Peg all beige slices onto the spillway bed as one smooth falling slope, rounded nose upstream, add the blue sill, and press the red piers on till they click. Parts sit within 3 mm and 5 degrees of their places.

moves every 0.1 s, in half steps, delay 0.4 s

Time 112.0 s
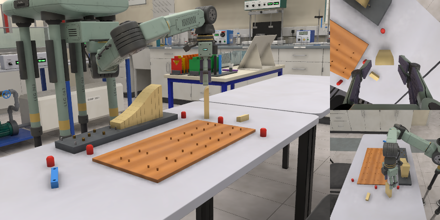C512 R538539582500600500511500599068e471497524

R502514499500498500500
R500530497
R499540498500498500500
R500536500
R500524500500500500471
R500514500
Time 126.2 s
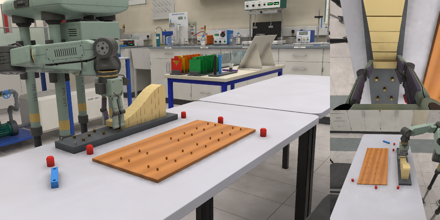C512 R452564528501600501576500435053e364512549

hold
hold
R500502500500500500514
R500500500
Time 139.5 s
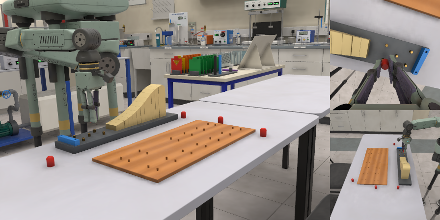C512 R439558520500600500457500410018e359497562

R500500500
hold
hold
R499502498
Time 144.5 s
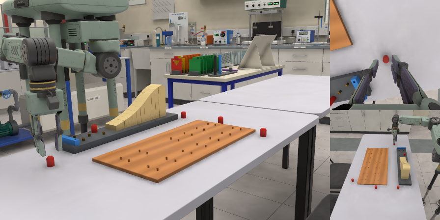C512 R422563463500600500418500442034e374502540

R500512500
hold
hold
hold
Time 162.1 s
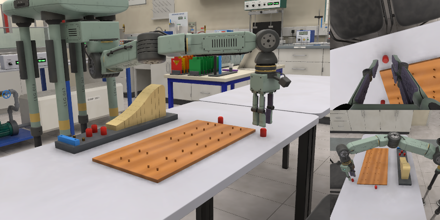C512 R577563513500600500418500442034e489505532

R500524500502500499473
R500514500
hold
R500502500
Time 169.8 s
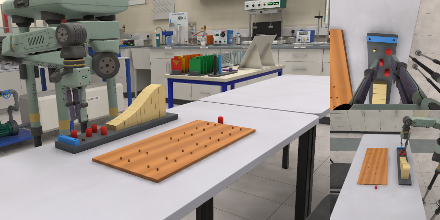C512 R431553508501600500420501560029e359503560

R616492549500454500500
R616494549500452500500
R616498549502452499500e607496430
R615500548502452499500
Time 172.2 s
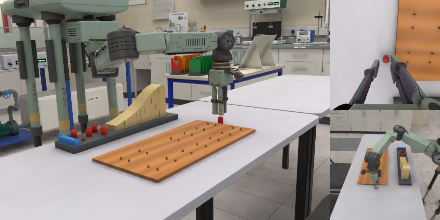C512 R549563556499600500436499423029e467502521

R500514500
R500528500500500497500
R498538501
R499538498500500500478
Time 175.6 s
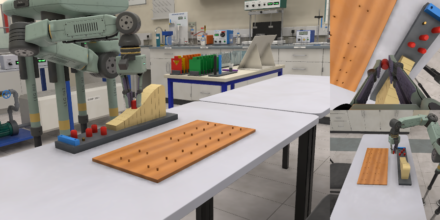C512 R473546518501600500403501523018e382495536

R427546461500524503500
R456552476498514501500
R479548489498506501500
R493536498
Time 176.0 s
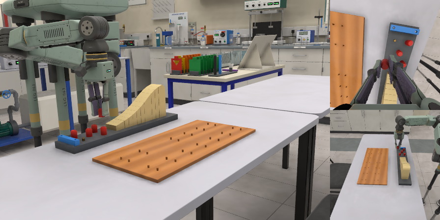C512 R449549506501600500415501552018e368498549

R500520500
hold
hold
hold
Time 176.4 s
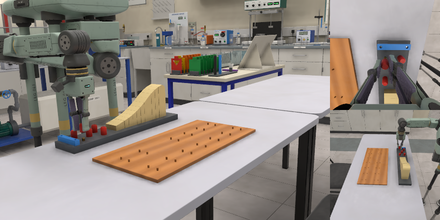C512 R435559499500600500423500564018e363503553

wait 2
R503504500502500499500
R503508500
R500512500
R500512500
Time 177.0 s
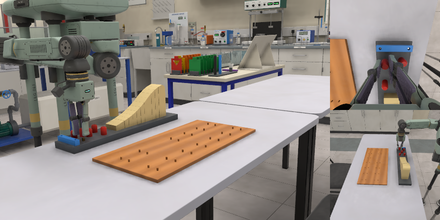C512 R435562498500600500424500564018e363504553

R500512500e500510497
R500512500e500512497
R500512500e500510497
R500508500
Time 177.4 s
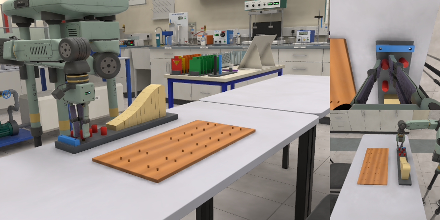C512 R435564498500600500424500564018e363505553

hold
hold
R500502500500500500514
R500500500
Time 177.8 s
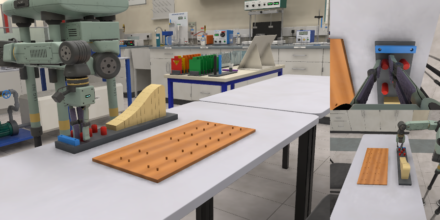C512 R435566498500600500424500564018e362507553

hold
hold
hold
hold
hold
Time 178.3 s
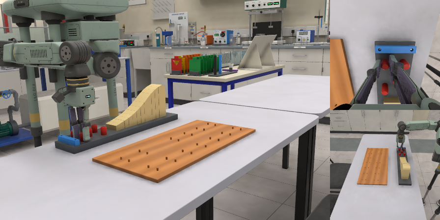C512 R435566498500600500424500564023e362507553

hold
R500488500
R500476500
R500454500
R500434500500500500530
R499418498
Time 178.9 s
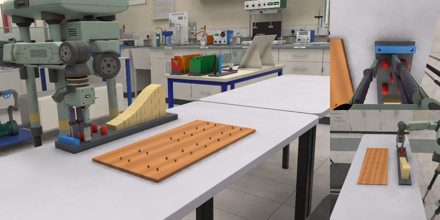C512 R435566499500600500424500564032e362507553

R500412500
R500414500
R500424500
R500446500
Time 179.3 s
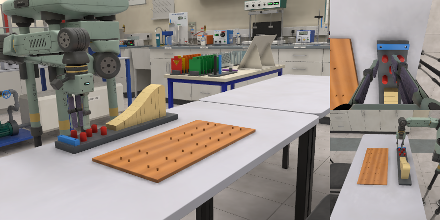C512 R435557499500600500424500564032e363502553

R500468500
R500486500
hold
hold
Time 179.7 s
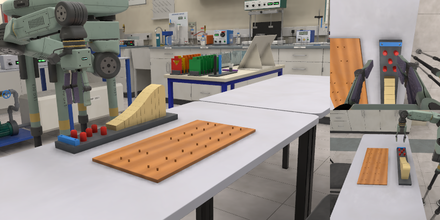C512 R435537499500600500424500564062e365494554

hold
hold
hold
hold
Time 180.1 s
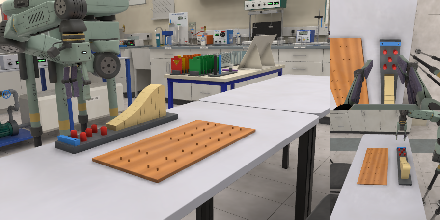C512 R435535499500600500424500564062e366492555

hold
hold
hold
hold
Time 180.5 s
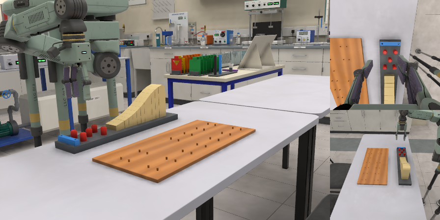C512 R435535499500600500424500564062e366492555

hold
hold
hold
hold
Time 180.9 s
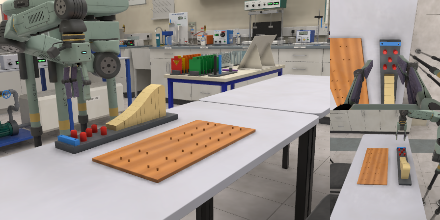C512 R435535499500600500424500564062e366492555

done
